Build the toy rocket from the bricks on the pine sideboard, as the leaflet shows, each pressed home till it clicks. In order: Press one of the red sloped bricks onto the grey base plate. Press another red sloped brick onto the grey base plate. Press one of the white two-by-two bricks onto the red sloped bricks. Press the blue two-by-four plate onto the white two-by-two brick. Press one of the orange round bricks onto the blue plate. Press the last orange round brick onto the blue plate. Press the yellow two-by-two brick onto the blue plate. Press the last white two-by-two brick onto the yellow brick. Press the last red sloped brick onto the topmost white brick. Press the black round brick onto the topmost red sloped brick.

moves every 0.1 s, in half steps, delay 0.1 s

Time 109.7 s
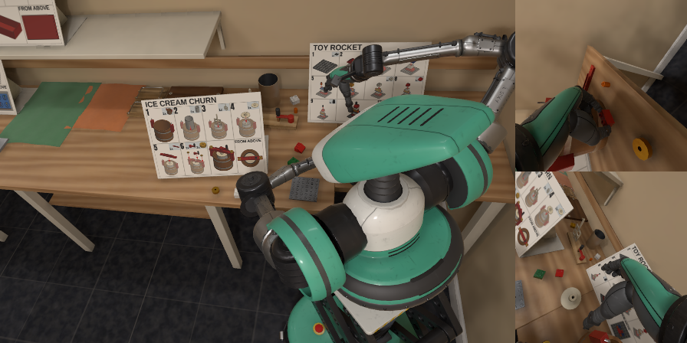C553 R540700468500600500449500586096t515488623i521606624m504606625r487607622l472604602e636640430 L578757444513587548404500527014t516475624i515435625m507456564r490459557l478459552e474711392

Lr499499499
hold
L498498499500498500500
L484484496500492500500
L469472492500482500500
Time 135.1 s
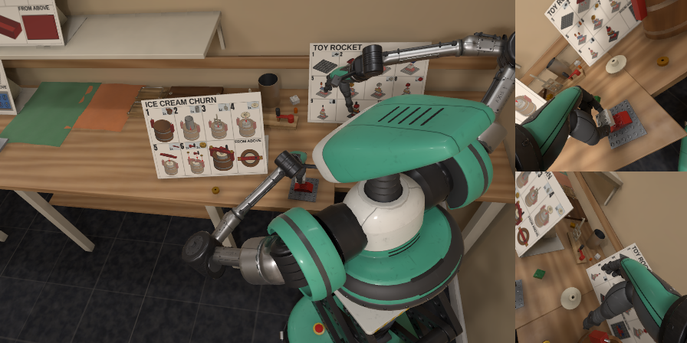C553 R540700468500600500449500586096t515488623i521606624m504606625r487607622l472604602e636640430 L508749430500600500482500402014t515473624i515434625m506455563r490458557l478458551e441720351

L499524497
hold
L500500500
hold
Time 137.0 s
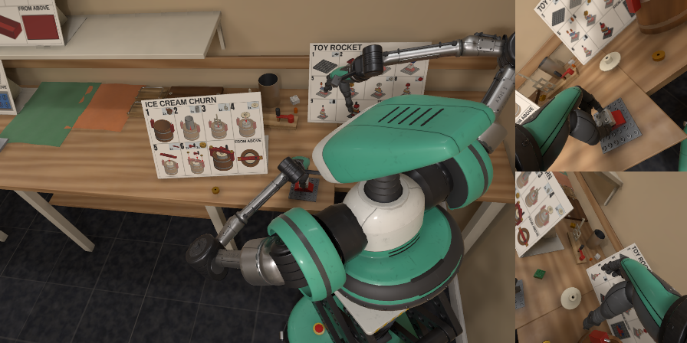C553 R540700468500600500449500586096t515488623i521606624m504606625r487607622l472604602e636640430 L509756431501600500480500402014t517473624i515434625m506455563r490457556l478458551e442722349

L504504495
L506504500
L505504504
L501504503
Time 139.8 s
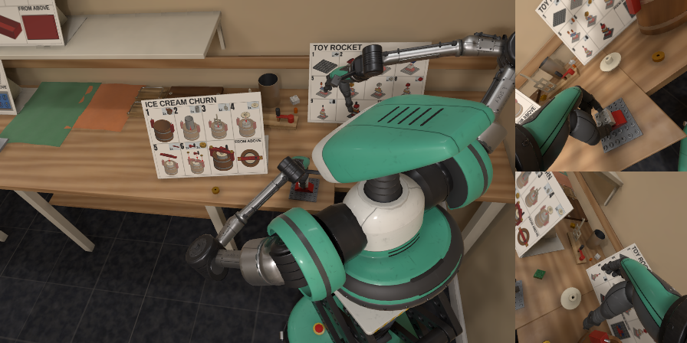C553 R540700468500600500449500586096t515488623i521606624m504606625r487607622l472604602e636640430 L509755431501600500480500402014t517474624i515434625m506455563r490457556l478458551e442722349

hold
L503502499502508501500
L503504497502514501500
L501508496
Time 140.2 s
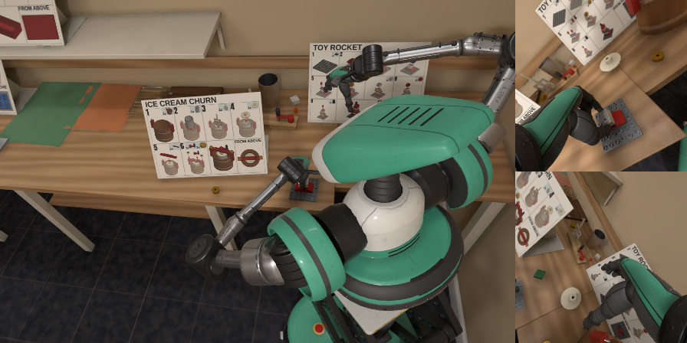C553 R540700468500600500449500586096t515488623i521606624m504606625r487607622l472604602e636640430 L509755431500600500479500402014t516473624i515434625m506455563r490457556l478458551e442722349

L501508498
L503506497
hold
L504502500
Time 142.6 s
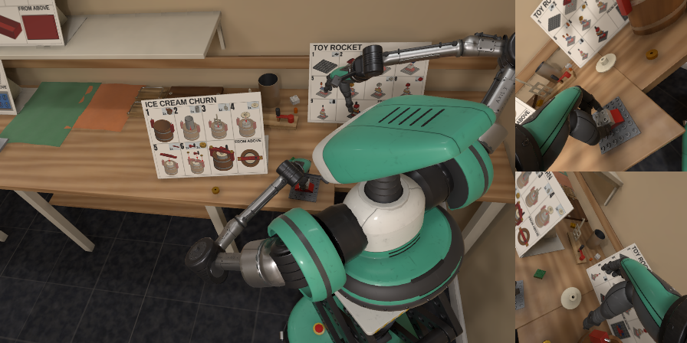C553 R540700468500600500449500586096t515488623i521606624m504606625r487607622l472604602e636640430 L510757430501600502474502403014t516473624i515434625m506455563r490457556l478458551e442723348

L501506498
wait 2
Rm500499500
Ri498500500m500485500r500492501l500499501
Ri496500500m500453485r500462496l502480507
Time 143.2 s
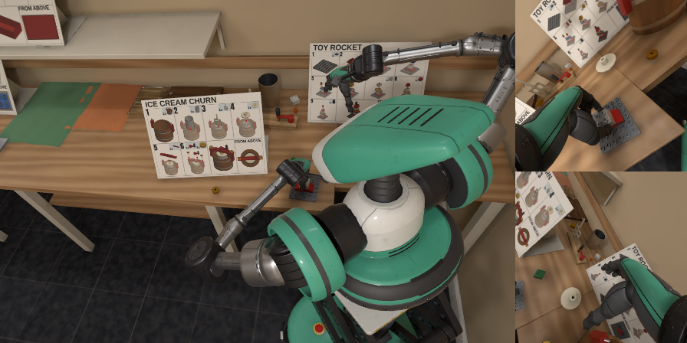C553 R540700468500600500449500586096t515488623i521606624m504605625r487606622l472604602e636640430 L510757430501600501474501403014t516473624i515434625m506455563r490457556l478458551e442723348

Ri495500500m501446465r502438471l505448498
Rm502460454r502448450l507438471
Ri498500500m502484466r503476452l505461452
Rl502488464
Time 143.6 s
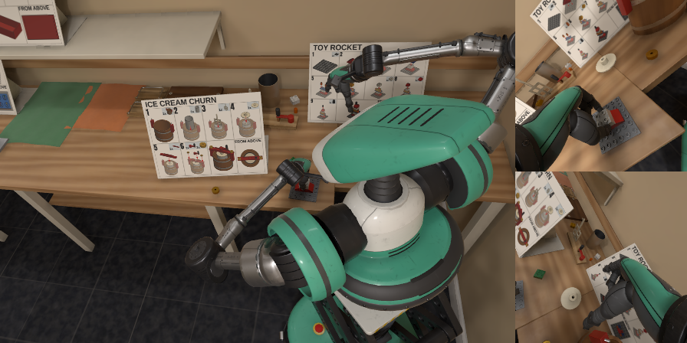C553 R540700468500600500449500586072t515488623i516604624m505546584r490541582l478541588e636640430 L510757430501600501474501403014t516473624i515434625m506455563r490457556l478458551e442723348

Rm501499495l500501484
Rr500500498
R513500511500498500500t500505501i500495501l500501497 Lt501480494i503520494
R534500533500494500500t500511502i500489502 L500504500t500499500i500501500
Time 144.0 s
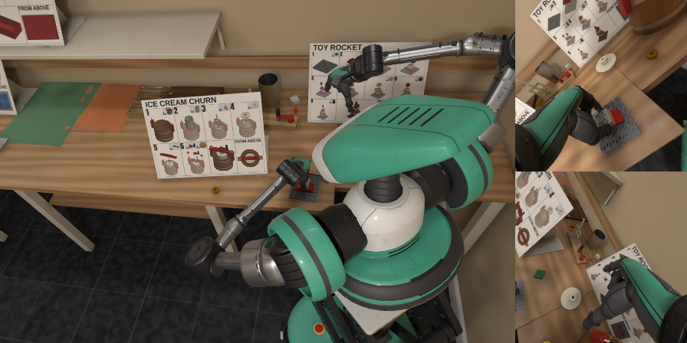C553 R540700468500600500449500586072t515488623i515605624m507544575r490540567l478539561e636640430 L510757430501600501474501403014t516474624i515434625m506455563r490457556l478458551e442723348

R562498556500490500500t500512501i500488501 Lt500501500i500499500e497494503
R581494572500486500500t500511499i500487495 Lt500501500i500499500
R591494576498484499500t500510494i500489490 L500500500t500502500i500499500
R592496572499482497500t500511487i501488483 Lt500502500i500498500
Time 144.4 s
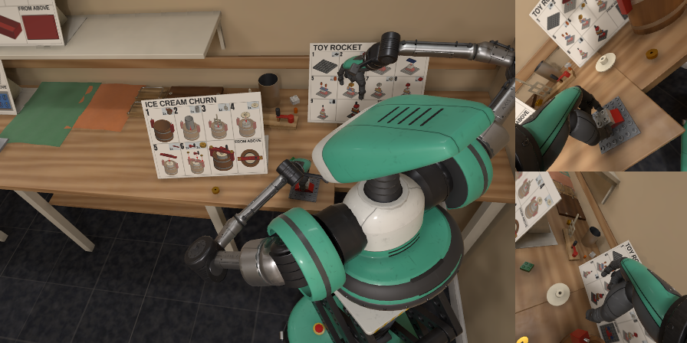C553 R553699480500600500442500582048t515503624i515587623m507544575r490540566l478539560e646652430 L510757430501600501474501403018t516476624i515431625m506455563r490457556l478458551e441722348

R594500569501482498500t501511484i501491487 L499486497500502500500t500509500i501491500m500501504r500501504l500501503
R597500566501480498500t500504491i500497493 L496468494i500491500m500501506
R600502563499480497500t500504494i500499499 L478458479500510500500t499505500i500495500m500500506r500502507l501502506
R601500561499478497500t500504498i500497499m500500499r500500499 L452460453500524500500m500500506
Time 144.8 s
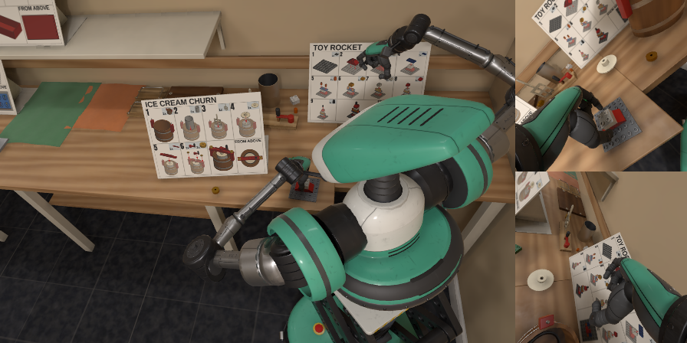C553 R572699494500600500432500573031t516514609i516577608m507544575r490540566l478539560e654672429 L509753430501600501473501404029t516484624i515423625m506456567r490458560l478460554e441721348

R604500553499478497500t500502498i500499500 L431468435499534497500m500500505r500500503l500500503
R607496546501476496500t500502499i500497499 L422474425499538497500m500501504r500500502l500500502
R611500541501476496500t500500499i500501500 L420480424499538497500r500500502l500500502
R614504538501476498500 L419480426498538499500
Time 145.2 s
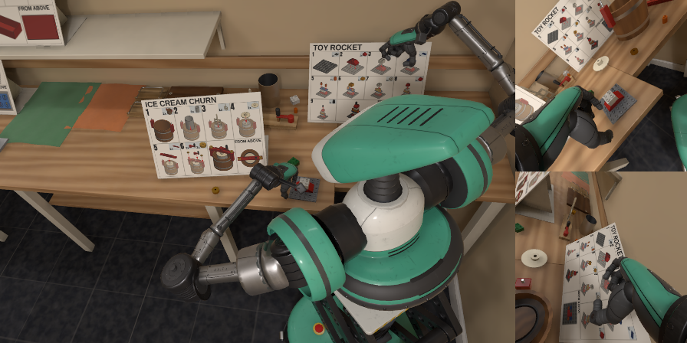C553 R594699505501600499421501561027t516518607i516575607m507544574r490540566l478539559e655686429 L495747416501600501451501413029t515484624i515423625m506457573r490459564l478461558e433710331

R616510532499474497500 L421480428498538499500r500501501
R615512523500474496500e503486497 L419480428497538501500
R614518516500474496500 L423482423497536501500
R615524508501476498500 L430484415497536501500
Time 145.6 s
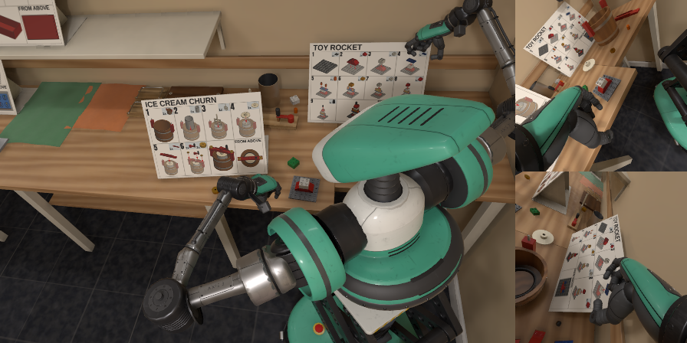C553 R617702511502600499411502546028t516518606i516576607m507544574r490540566l478539559e655688429 L479743402501600500431500428029t515484624i515423625m506457574r490460566l478461559e431694310

R611536502501476498500 L437486409497536501500
R606554498501478498500 L442486407499536502500
R594572496501480498500 L446486408500536500500
R576590497500482500500 L445490410500536500500e540448447
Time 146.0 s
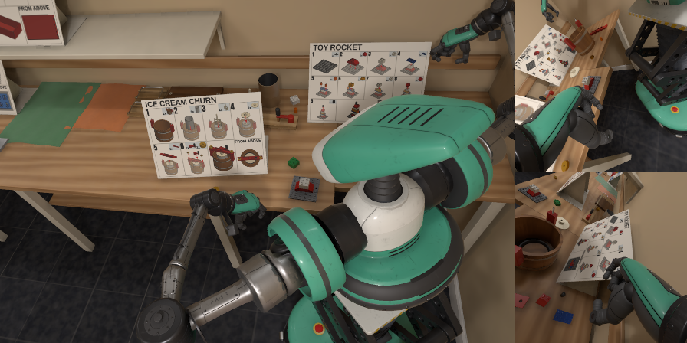C553 R639711511502600500405501530028t516518606i516576607m507544574r490540566l478539559e655688429 L467740383499600500415499447029t515484624i515423625m506457574r490460566l478461559e437678294

R554602499500484500500 L446492417500534500500
R535606503500490500500e497506503 L450492431498528499500
R520610504499494502500 L458494447498522499500
R512614502500496500500 L467496464498518499500
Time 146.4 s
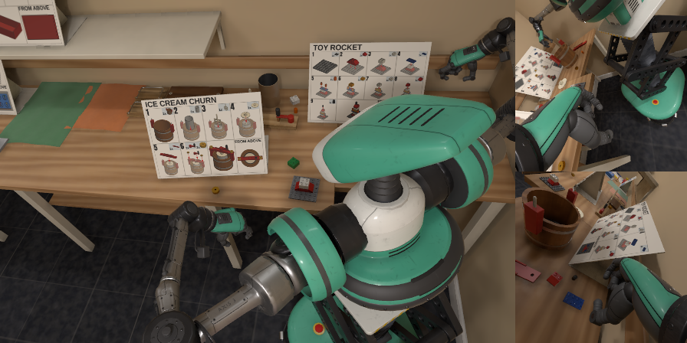C553 R649732511500600500402500521028t516518606i516576607m507544574r490540566l478539559e655691430 L457738368499600501406500466029t515484624i515423625m506457574r490460566l478461559e445669284

R503608503 L477498476498512499500
R501594503500498500500
R502572501
R500552500
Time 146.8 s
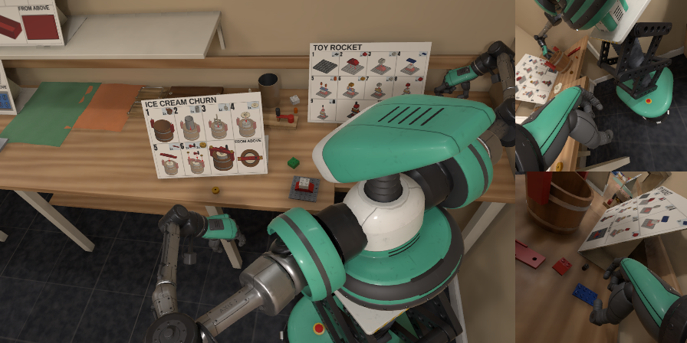C553 R649753511499600500402499519028t516518606i516576607m507544574r490540566l478539559e651699432 L453738364500600501404500473029t515484624i515423625m506457574r490460566l478461559e446668283

R501532498
R500514500
hold
hold
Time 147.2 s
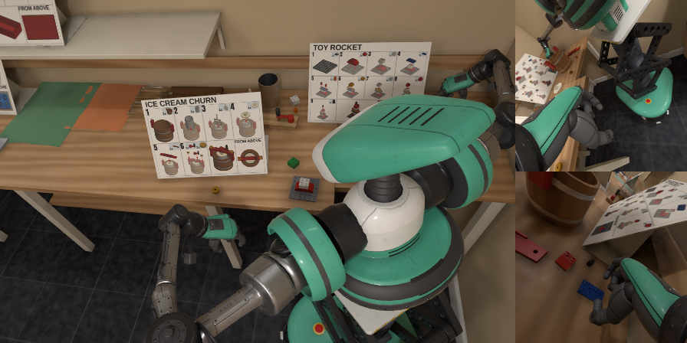C553 R650759511499600500402499519028t516518606i516576607m507544574r490540566l478539559e649703432 L453738364500600500404500473029t515484624i515423625m506457574r490460566l478461559e446668283

hold
hold
R501520498
R501540496500502500500
R500548496
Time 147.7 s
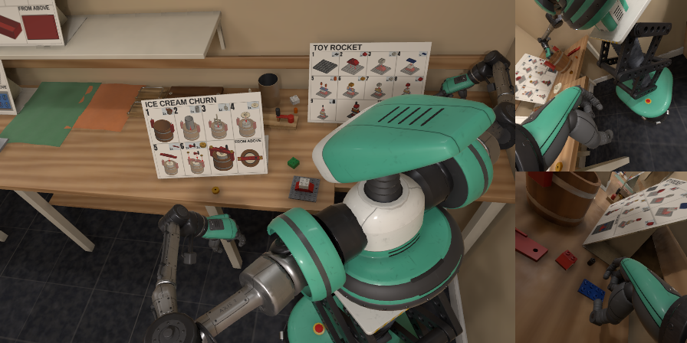C553 R650762511500600500402500519028t516518606i516576607m507544574r490540566l478539559e649703433 L453738364500600500404500473029t515484624i515423625m506457574r490460566l478461559e446668283

R500536500
R499520502
R500508500
R500502500
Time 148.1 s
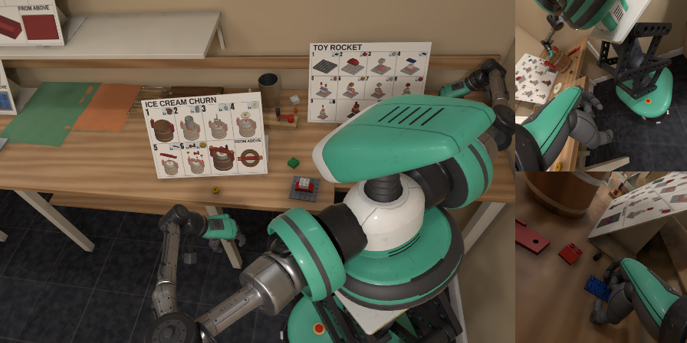C553 R650768511499600500402499520028t516518606i516576607m507544574r490540566l478539559e647706434 L453738364500600500404500473029t515484624i515423625m506457574r490460566l478461559e446668283

R500500500 L501500498
hold
hold
Rt500503500i500498500
Rt500505500i500495500
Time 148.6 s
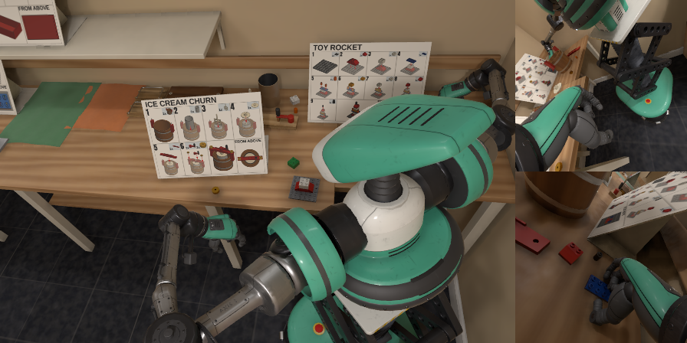C553 R650768511500600500402500520028t516518606i516576607m507544574r490540566l478539559e647706434 L453738364500600500404500473029t515484624i515423625m506457574r490460566l478461559e446668283

Rt501504500
Rt501503500i501495500
Ri501495500
Ri500496500
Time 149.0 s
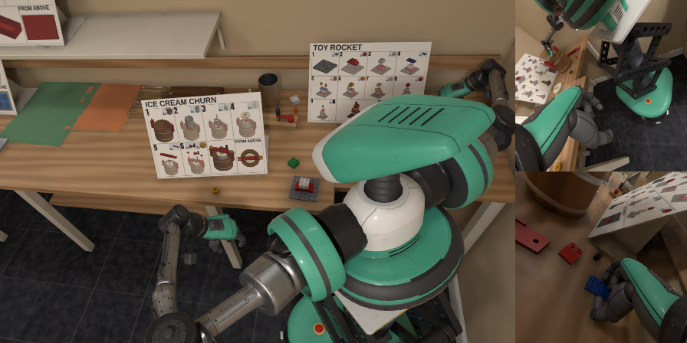C553 R650768511500600500402500520020t517522606i517570607m507544574r490540566l478539559e647706434 L453738364500600500404500473029t515484624i515423625m506457574r490460566l478461559e446668283

Rt500503500i500496500
Rt500504500i500496501
Rt500502500i500496500
Rt500502499i500498499
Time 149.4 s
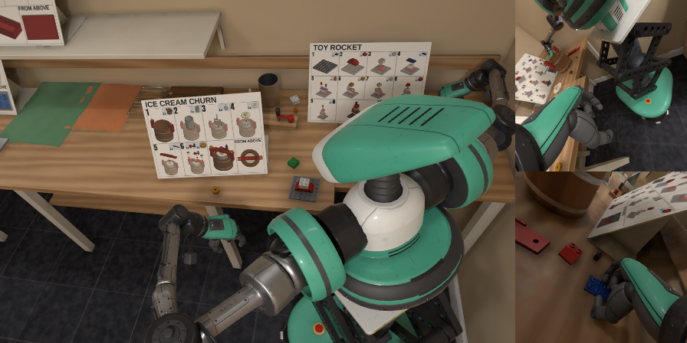C553 R650768511500600500402500520016t517524607i517566608m507544574r490540566l478539559e647706434 L453738364500600500404500473029t515484624i515423625m506457574r490460566l478461559e446668283

Rt500505498i501495497m500500497r500500498l501500498
Rt500508497i501493496r500500497
Rt500507497m500500497r500500497l501500497
Rm500500497r500500497
Rm500500497r500500497l500500498
R501500498m500500497r500500497l500500498
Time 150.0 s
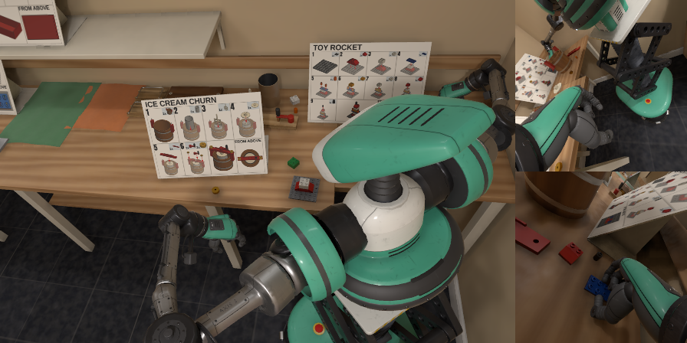C553 R650768511500600500402500520016t517525607i517567608m507544570r490540562l479540556e647706434 L453738364500600500404500473029t515484624i515423625m506457574r490460566l478461559e446668283

hold
Rm500500497r500501497l500501498
hold
Rm500500497l500501498
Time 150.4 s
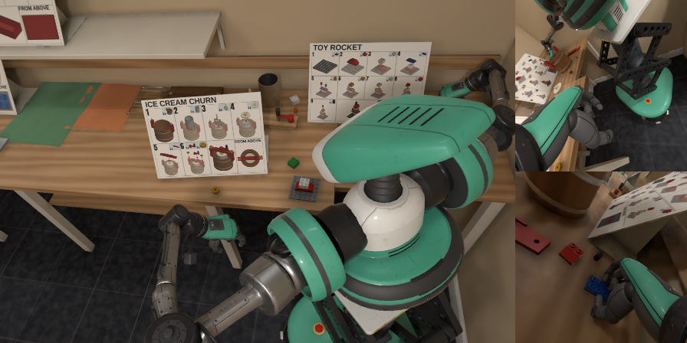C553 R650768511500600500402500520016t517525607i517567608m507544567r490540559l479540554e647706433 L453738364500600500404500473029t515484624i515423625m506457574r490460566l478461559e446668283

R500498500r499501498l500501498
R500494500
R500488500m500501499r500501499
R500484500
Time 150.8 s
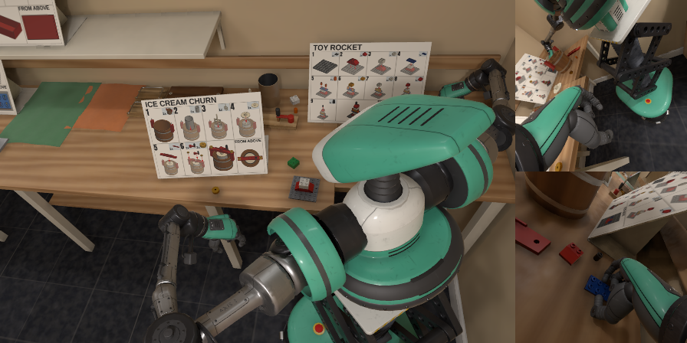C553 R650768511500600500402500520016t517525607i517567608m507544564r490541556l478541552e647706433 L453738364500600500404500473029t515484624i515423625m506457574r490460566l478461559e446668283

R500480500r500502499
R502480501
R500480500
R500484500
